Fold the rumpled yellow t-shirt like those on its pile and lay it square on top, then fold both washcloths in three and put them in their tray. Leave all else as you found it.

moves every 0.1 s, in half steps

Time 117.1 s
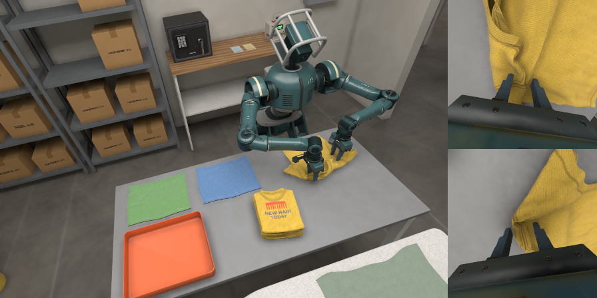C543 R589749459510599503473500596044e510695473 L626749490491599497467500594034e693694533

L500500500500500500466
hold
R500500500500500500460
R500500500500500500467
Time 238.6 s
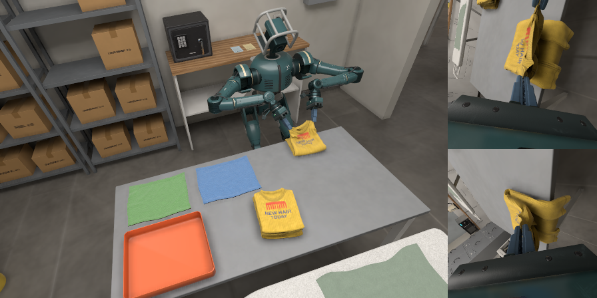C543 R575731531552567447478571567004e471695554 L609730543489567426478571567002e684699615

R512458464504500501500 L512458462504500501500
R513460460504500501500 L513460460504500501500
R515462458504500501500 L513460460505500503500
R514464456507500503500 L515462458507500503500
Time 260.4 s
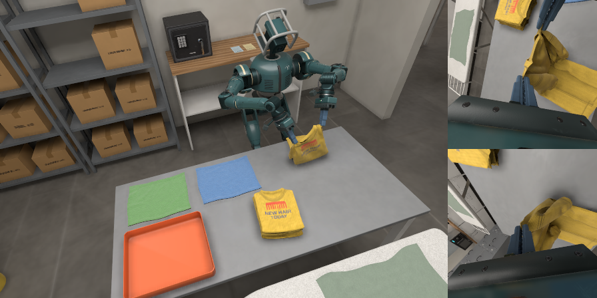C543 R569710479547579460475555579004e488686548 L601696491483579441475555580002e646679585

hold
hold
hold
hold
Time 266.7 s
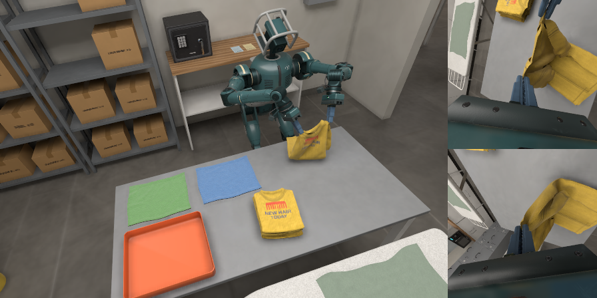C543 R577702486548579462474554580004e492682548 L611695497484579441474554580002e655679589

R512506491 L501490512
R508504492 L500490510500502500500
R505502495 L501492506
R504502499 L501496504
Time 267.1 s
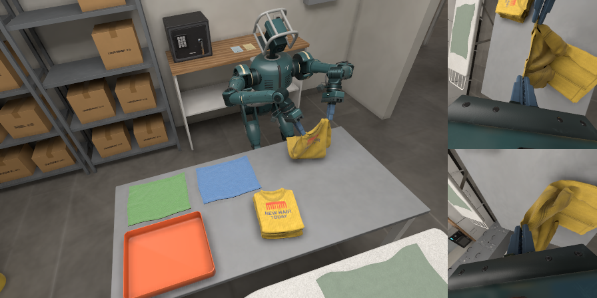C543 R578702485548579461474555580004e494682548 L611693499484579441475554580002e656678590

hold
hold
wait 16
R494500501500502500500 L493502497498502500500
R487502505500506500500 L487502497498504500500
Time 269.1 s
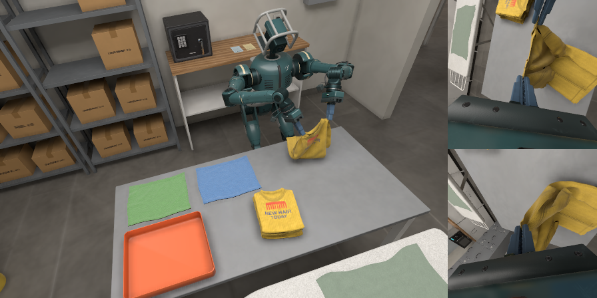C543 R578703485547579460475555580004e493682548 L610694498483579441476555580002e656679590

R479500507500508500500 L483500496500508500500
R474500510500508500500 L480498494500510500500
R470500511502510500500 L478498493500510502500
R470502513502512501500 L475500491500510500500
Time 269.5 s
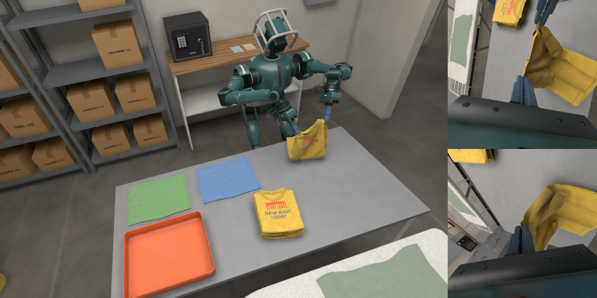C543 R572703487545579457482555582004e488682549 L605693497478579442481555582002e653679589

R468502514500512502500 L475500491500512500500
R466502514500512500500 L474498494500512500500
R468502514500510500500 L476498495500510500500
R474500512500510500500 L476500495500510500500
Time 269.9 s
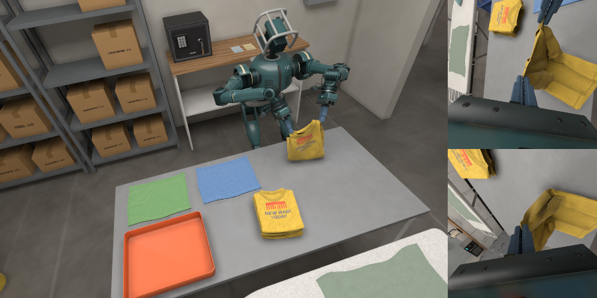C543 R565703490540579454488555583004e481682551 L600693495474579444488555583002e649679587

R480500511502508500500 L482502494500508500500
R483502508502506501500 L488502494500506500500
R491502504 L493500497
hold
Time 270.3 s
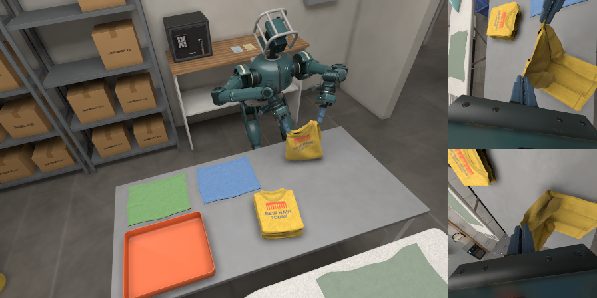C543 R562703492538579453491554584004e478682553 L598694495472579445491555583002e647679585

hold
hold
hold
hold
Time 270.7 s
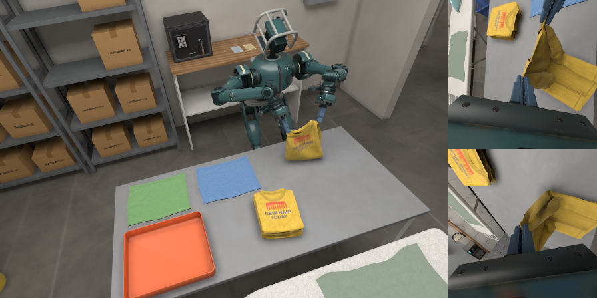C543 R562703492538580453491554584004e478682553 L598694495472579445491555583002e647679585

hold
hold
hold
hold
hold
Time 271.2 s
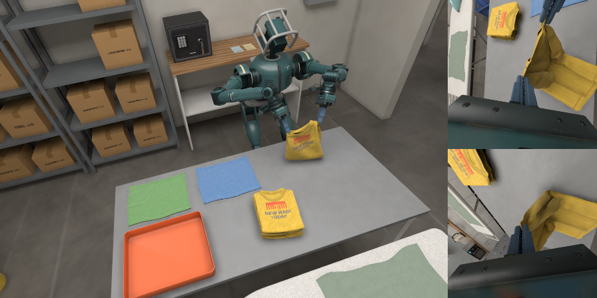C543 R562703492538579453491554584004e478682553 L598694495472579445491555583002e647679585

hold
hold
hold
R498506492498502499500 L499506488
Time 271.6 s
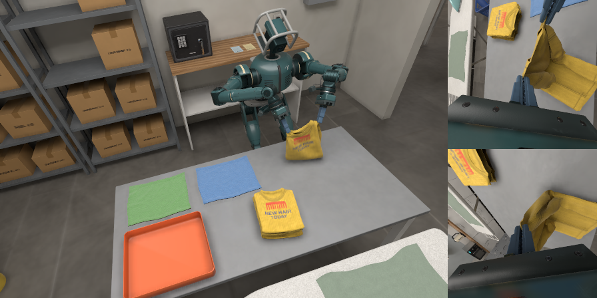C543 R562703492538579453491554584004e478682553 L598694495472579445491555583002e647679585

R496514484 L498514476500502500500
R496516484500502500500 L498518472
R498512490500504500500 L498516476
R502504500 L500514484500502500500
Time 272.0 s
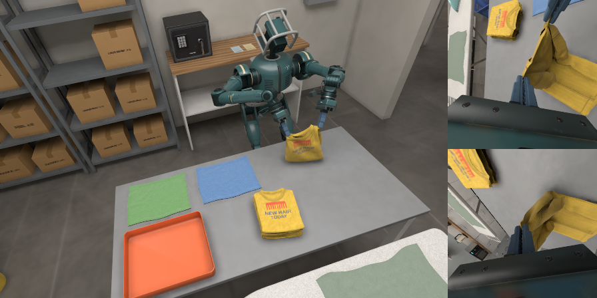C543 R561706489538579451493555583004e478683552 L597697489471579446492554583002e642680583

R504500507e497492503 L504514489
R510498518498500500500 L506510499498502499500
R515496529 L509506510
R517498537498500500500 L518504525498500500500
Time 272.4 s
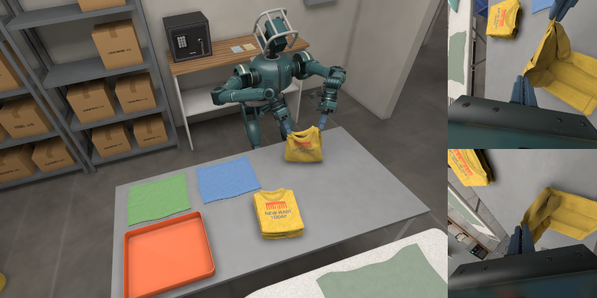C543 R564706494537578450493556583004e478682553 L599699489471578445494556583002e643681583

R517498539 L525504535
R517500537498500499500 L526506539498500500500
R515504538496500499500 L522508540498500499500
R513508540496500499500 L518510541496500499500
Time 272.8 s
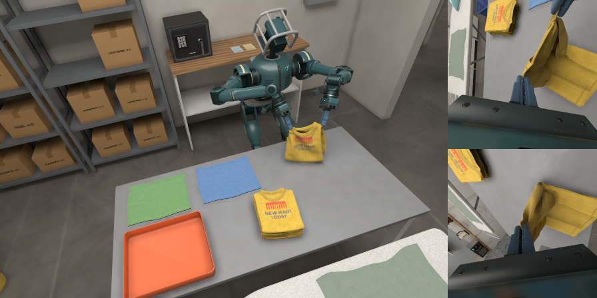C543 R567706502538576448494558581004e477681553 L604701498472577443493558581002e656684589

R513508540496500501500 L516514543496502501500
R513512540496500501500 L516518543496502501500
R511518540496500499500 L516518543496500499500
R509518539496500499500 L512518544496500499500
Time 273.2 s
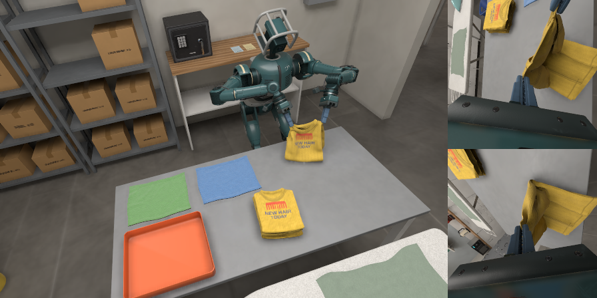C543 R570709511538574445494561579004e476682553 L608704508471575440494561579002e667688596

R509516539496500499500 L510520543496500499500
R511520539496500499500 L510524543496500499500
R511524537496500499500 L510526545496500499500
R511528537496500501500 L512530542496500501500
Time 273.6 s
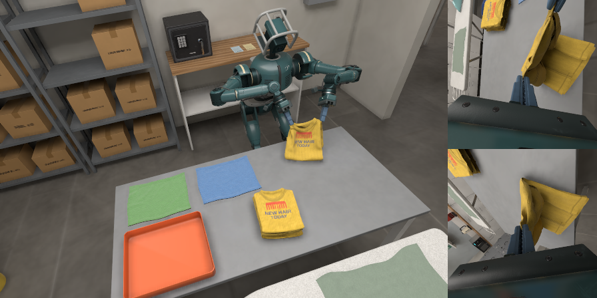C543 R572714520539572443494564577004e476683553 L610710518472572437494564576002e675691603

R510532535494500501500 L511534539496502501500
R510532533494500499500e507504496 L512540534496502499500
R508532533496500499500 L510542535494500499500e527516535
R507532531496500499500 L508540533
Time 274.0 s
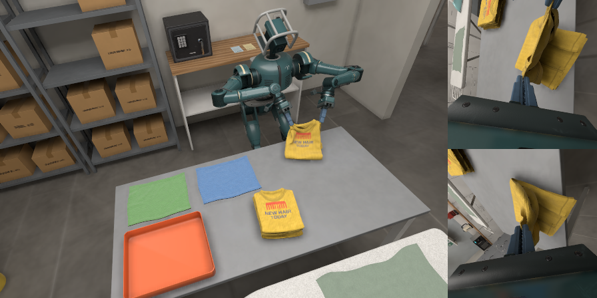C543 R574720526538570440494567574004e478685552 L612717525472570434494567574002e681696611

R507534529496500499500 L505538532496500499500
R506536527496500501500 L504540528496500499500
R508536525496500501500 L506538527496500499500
R505538523496500499500 L506538525496500499500
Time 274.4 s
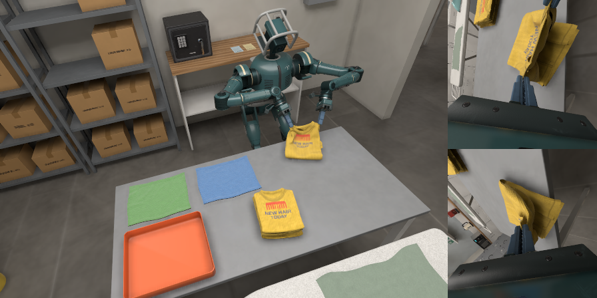C543 R576728532539568438494569572004e481688550 L613726532472568432494569572002e685700617

R503536522496500499500 L505540523496500501500
R502536518496500499500 L504540518496500501500
R504536516496500501500 L505538513
R500532510 L503534512498500499500
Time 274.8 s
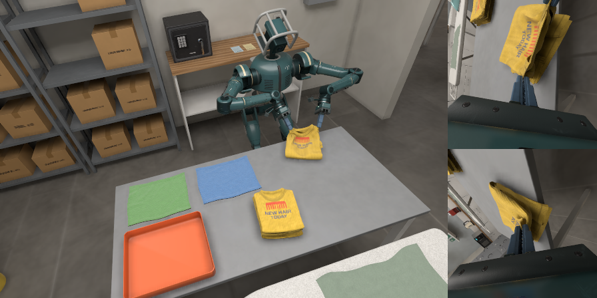C543 R576736537539566435494572569004e484693549 L614735536472566430494571570002e687705622

R498530509498500500500 L502532510
R499528504e501512498 L501530506
R501526504e503508497 L501530504
R499522502 L500528502
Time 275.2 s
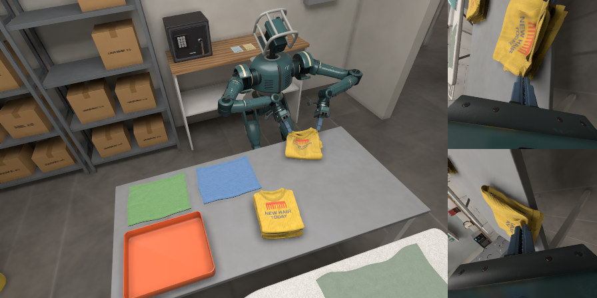C543 R576743538539565435494572569004e485696549 L615742537472566430494572569002e688708624

R499520502 L500526502
R498518500 L500522500
R500518500 L500520500
R500510500
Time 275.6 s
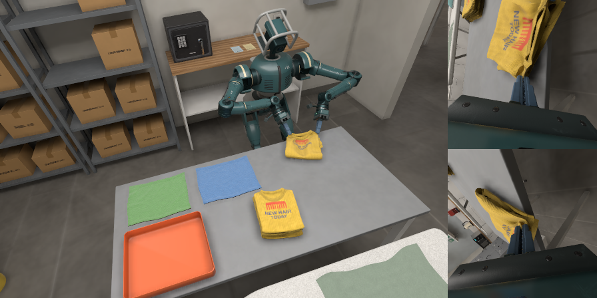C543 R576747538539565435494572569004e485699549 L615747537472566430494572569002e687711624

L500502500
hold
hold
L501496504500500500517
R500500500500498500500 L503490512500498500500
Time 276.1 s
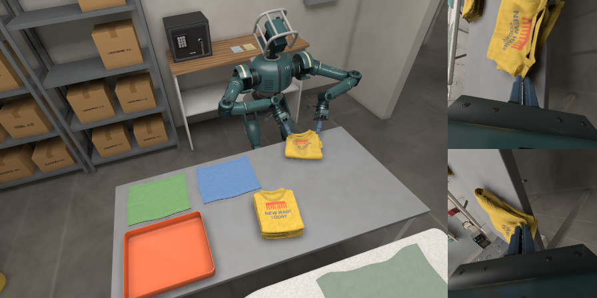C543 R576747538539565435494572569004e485699549 L615746538473566430494572569009e687711625

R502500500500496498500 L504484518
R502500500500494498500 L505482521500496500500
R500500500500494500500 L505482521
R498500500500494500500 L505484521502496501500e507484513
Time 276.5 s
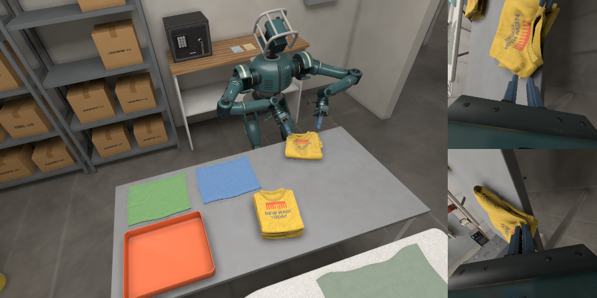C543 R576747538542565436492572569004e483699549 L615743542474566429493572569019e689710628

R500500500500494500500 L506486517
L505488513500496500500
hold
hold
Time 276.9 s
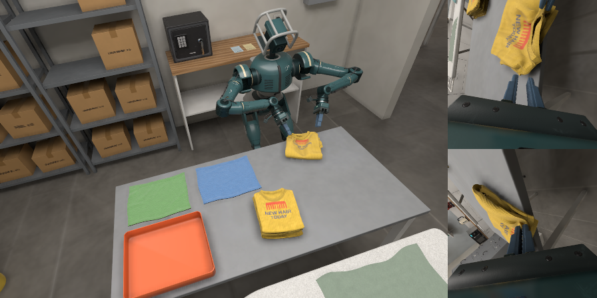C543 R576747538543565438490572568004e482699550 L617741545476566429490571569019e690707630

hold
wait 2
R500502500500498500500 L491496506502498500540
R500502500500496500500 L482492512502494500540
R500500500500494500500 L475490514502490500540
